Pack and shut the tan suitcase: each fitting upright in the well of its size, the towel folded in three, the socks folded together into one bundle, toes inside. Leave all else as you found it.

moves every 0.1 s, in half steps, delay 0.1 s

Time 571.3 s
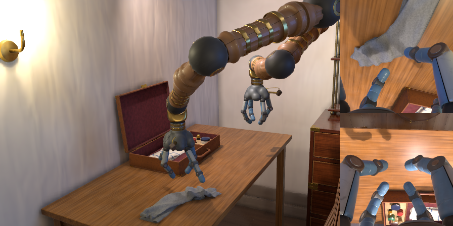C514 R604628693500600500403500475052t500464679i536500679m500536679r464500679e603546590 L504649590500600500416500446050t500535679i646500658m500466679r354500658e528526503

L505514499500504500500
L509532501500508500500
L512552500502512501500
L514562499502514501500
L514560499500514500500
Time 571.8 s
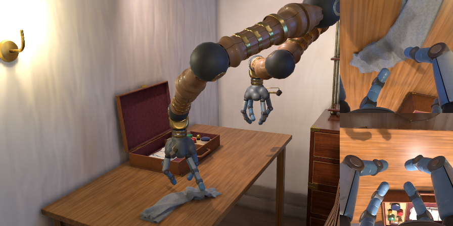C514 R604628693500600500403500475052t500464679i536500679m500536679r464500679e603546590 L506658589500600500412500452050t500535679i646500658m500466679r354500658e529530504

L512552500499510502500
L506542501501504503500
L504534500
L503526499
L502518501
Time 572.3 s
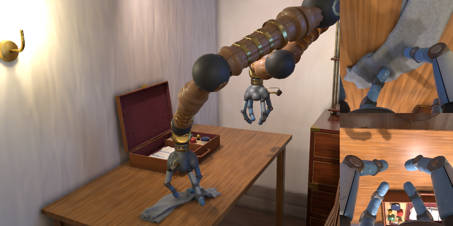C514 R604628693500600500403500475052t500464679i536500679m500536679r464500679e603546590 L507671589500600500410500457050t500535679i646500658m500466679r354500658e530539508

L502508501m500499500
hold
Lm499497501
hold
Lt500497500m499500501
Lt500495500m500502501
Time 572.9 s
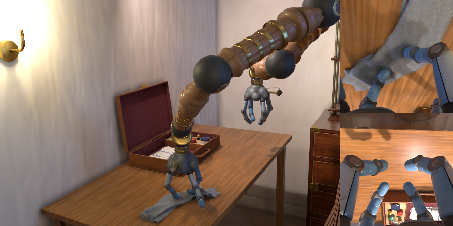C514 R604628693500600500403500475052t500464679i536500679m500536679r464500679e603546590 L507673589500600501410500457048t500534679i646500658m500467678r354500658e531540508

Lt500495500
L504504500t500495500m500502501
L504504500t500496500m500503501
Lt500496500
Lt500496500m500503501
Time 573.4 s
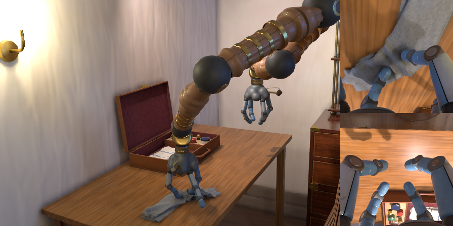C514 R604628693500600500403500475052t500464679i536500679m500536679r464500679e603546590 L507673589500600501410500457036t500526678i646500658m500471678r354500658e531540509

Lt500496501m500503501
Lt500496501m500503501
Lt500496501m500504501
Lt500495500m500504500
Lt500495500m500504500
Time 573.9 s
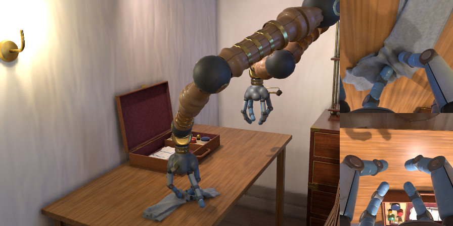C514 R604628693500600500403500475052t500464679i536500679m500536679r464500679e603546590 L507673589499600501410500457023t500519679i646500658m500477679r354500658e531540508

Lt500495500m500504500
Lt500496500m500504500
Lt500496500m500504500
Lt500496501m500504501
Lt500496501m500504501
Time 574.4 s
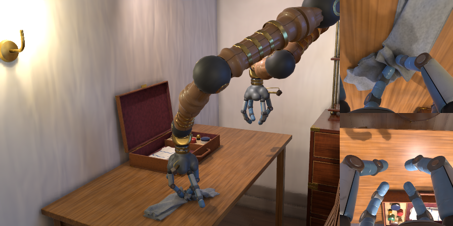C514 R604628693500600500403500475052t500464679i536500679m500536679r464500679e603546590 L507673589499600501410500457009t500511678i646500658m500482678r354500658e531540508

Lt500501500m500502500
L503504499t500491495i497500502m500513493r502500502
L503496499t500482489i493500506m500524485r506500505
L501480498t500476485i492500506m501532478r507500506
L500462500i492500506r508500506
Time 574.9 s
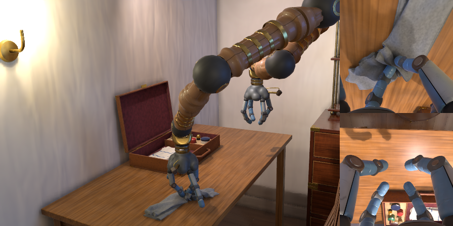C514 R604628693500600500403500475052t500464679i536500679m500536679r464500679e603546590 L507672589500600500410500457003t500508678i641500661m499485678r358500661e531540508

L500450500i492500506r508500506
L503448499i492500505r508500506
L501446498i492500505r508500505
L500446500i492500505r508500505
L498450499i492500505r508500505
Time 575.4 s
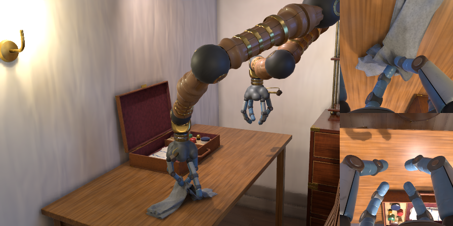C514 R604628693500600500403500475052t500464679i536500679m500536679r464500679e603546590 L507658589499600501410499457003t500508678i629500670m499485678r371500670e530532504

L501460498i491500505r508500505
L500470500i491500504r506500503
L502484501i493500503r503500501
Lr502500500
Lr503500501
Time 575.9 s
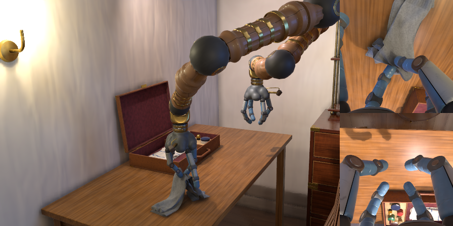C514 R604628693500600500403500475052t500464679i536500679m500536679r464500679e603546590 L506651588499600500410500457003t500508678i616500677m499485678r381500675e529526502

Lr505500502
hold
L502496501r502500501
L500486500500498500500
L498472499500494500500
L497458498500488500500
L494446499500486500500
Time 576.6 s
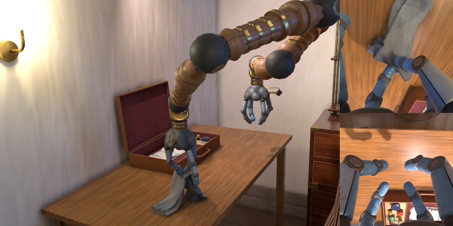C514 R604628693500600500403500475052t500464679i536500679m500536679r464500679e603546590 L506647588500600500411500454003t500508678i616500677m500485678r384500677e529524501

L492440498500486500500
L492442498498484499500
L494442499498484499500
L494442499500484500500
L496442500501484498500
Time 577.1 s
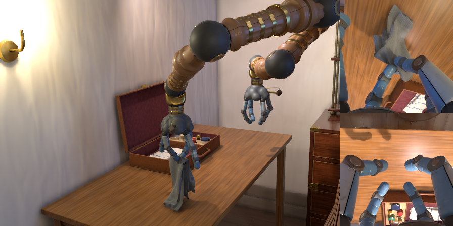C514 R604628693500600500403500475052t500464679i536500679m500536679r464500679e603546590 L503631587499600500419500441003t500508678i616500677m500485678r384500677e529516497

L497440501500484500500
L499442502500484500500
L500442504500484500500
L501440503498484499500
L501442503498484499500
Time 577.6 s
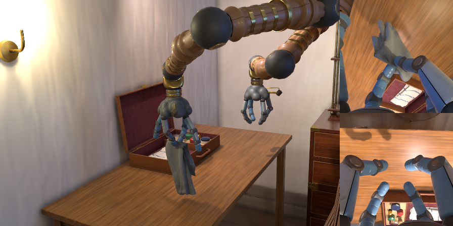C514 R604628693500600500403500475052t500464679i536500679m500536679r464500679e603546590 L502615587499600501430500429003t500508678i616500677m501485678r384500677e530507494

L501454503501488498500
L501468503501492498500
L502482501
L503494499500498500500
hold
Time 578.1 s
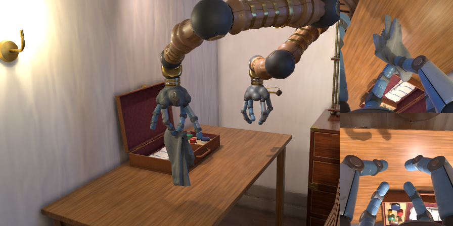C514 R604628693500600500403500475052t500464679i536500679m500536679r464500679e603546590 L501606588500600501436500423003t500508678i616500677m501485678r384500677e530502493

L503498502
hold
hold
hold
L503498502
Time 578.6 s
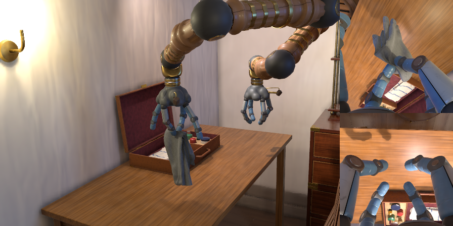C514 R604628693500600500403500475052t500464679i536500679m500536679r464500679e603546590 L501606588500600501436501423003t500508678i616500677m501485678r384500677e530502493

hold
hold
hold
hold
hold
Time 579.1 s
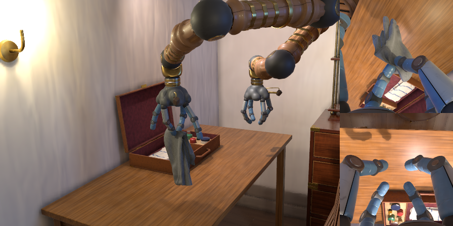C514 R604628693500600500403500475052t500464679i536500679m500536679r464500679e603546590 L501606588500600501436501423003t500508678i616500677m501485678r384500677e530502493

L502496504
L503490515501500503500
L502484532501498505500
L502476552503496506500
L502470568505496507500
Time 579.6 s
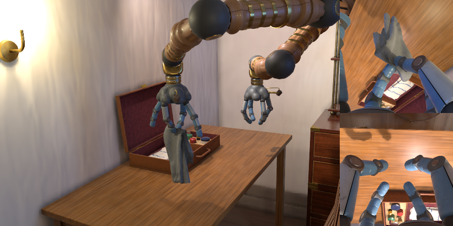C514 R604628693500600500403500475052t500464679i536500679m500536679r464500679e603546590 L501603592498600502437500422003t500508678i616500677m501485678r384500677e529501495

L503470571506496510500
L503470571506496510500
L503470571507496508500
L504474572507496508500
L508478574507496508500
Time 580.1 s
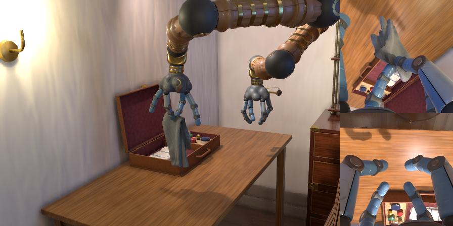C514 R604628693500600500403500475052t500464679i536500679m500536679r464500679e603546590 L501595612489599507440499420003t500508678i616500677m502485678r384500677e523500507

L510482575507496508500
L511486576507496508500e480502558
L514490575505496507500e481504561
L517492575505496507500e483506562
L519494576505498507500
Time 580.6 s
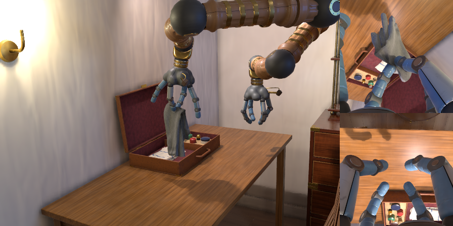C514 R604628693500600500403500475052t500464679i536500679m500536679r464500679e603546590 L503592633482598511444499417003t500508678i616500677m502485678r384500677e517500523

L519496576506498506500
L519498576506496506500
L520500574506496506500
L520498574505498507500
L521500575505498507500
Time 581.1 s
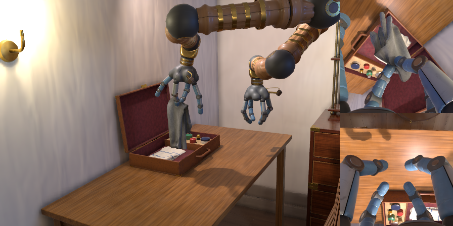C514 R604628693500600500403500475052t500464679i536500679m500536679r464500679e603546590 L507592654476596515447500415003t500508679i616500677m502485678r384500677e514503541

L521500575506496506500
L522502570506496506500
L521504563506498506500e503508559
L522506554504498505500
L520504549504498505500
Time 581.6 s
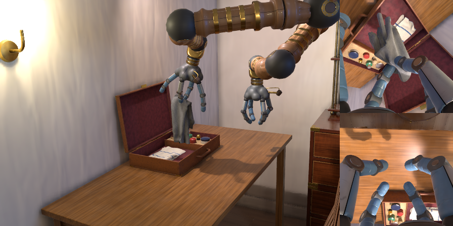C514 R604628693500600500403500475052t500464679i536500679m500536679r464500679e603546590 L512593674471594518449501414003t500508678i616500677m502485678r384500677e513506559

L522508545504498505500e509544540
L523510544e512566535
L523514544502498504500e516568537
L525514545504498505500e517564538
L527514546504498505500e520562537
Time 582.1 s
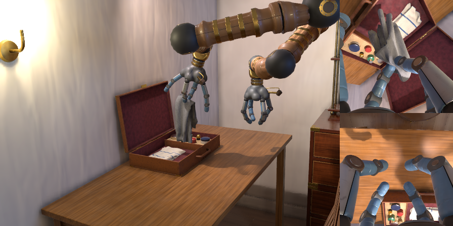C514 R604628693500600500403500475052t500464679i536500679m500536679r464500679e603546590 L517596686468593520451502413003t500508678i616500677m502485678r384500677e516517571

L524514542e521556535
L519508534502500504500e517538531
L515506525502500504500e513526521
L509502512
hold
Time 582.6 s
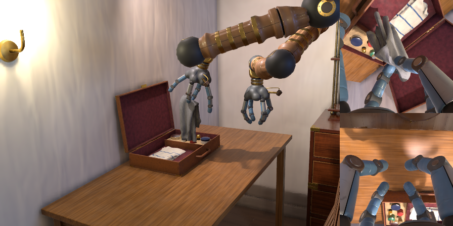C514 R604628693500600500403500475052t500464679i536500679m500536679r464500679e603546590 L522599696466592521451502413003t500508678i616500677m502485678r384500677e521530579

hold
hold
hold
hold
hold
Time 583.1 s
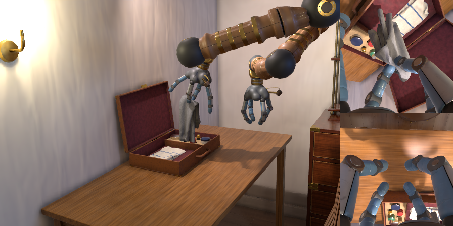C514 R604628693500600500403500475052t500464679i536500679m500536679r464500679e603546590 L522599696465591522451502413003t500508678i616500677m502485678r384500677e521530580

hold
hold
hold
hold
hold
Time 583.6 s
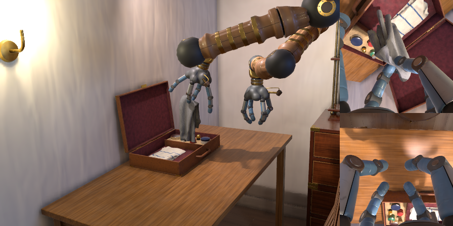C514 R604628693500600500403500475052t500464679i536500679m500536679r464500679e603546590 L522599696465591522451502413003t500508678i616500677m502485678r384500677e521530580

hold
hold
hold
hold
hold
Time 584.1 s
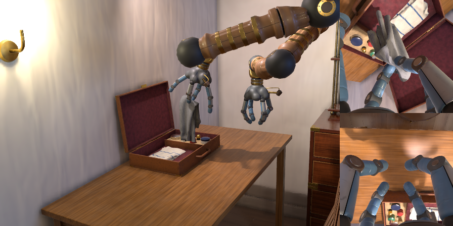C514 R604628693500600500403500475052t500464679i536500679m500536679r464500679e603546590 L522599696465591522451502413003t500508678i616500677m502485678r384500677e521530580

hold
hold
hold
hold
hold
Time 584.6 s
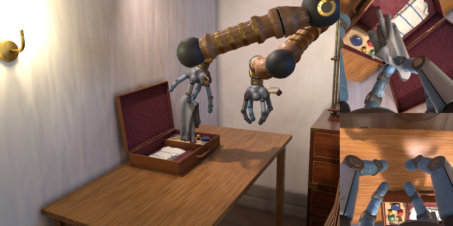C514 R604628693500600500403500475052t500464679i536500679m500536679r464500679e603546590 L522599696465591522451502413003t500508679i616500677m502485678r384500677e521530580

hold
hold
L501510503e505516503
L498522503e512536503
L495534504499498497500e517546503
L493540505498500496500e515538502
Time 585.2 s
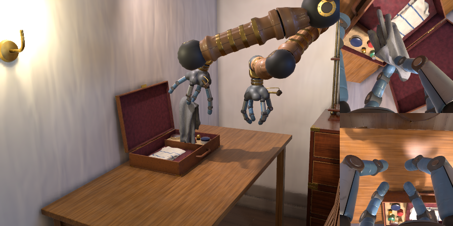C514 R604628693500600500403500475052t500464679i536500679m500536679r464500679e603546590 L521602696466591521451502413003t500508679i616500677m502485678r384500677e522534580

L490542497498500496500
L487536486
L485530475498502499500
L484524472
L482522471
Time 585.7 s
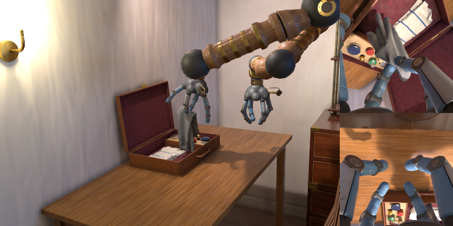C514 R604628693500600500403500475052t500464679i536500679m500536679r464500679e603546590 L518613694469593519451501413003t500508679i616500677m502485678r384500677e524541577

L485522470498502499500
L485520470
L484520472499500497500
L484522472
L482520471498502499500
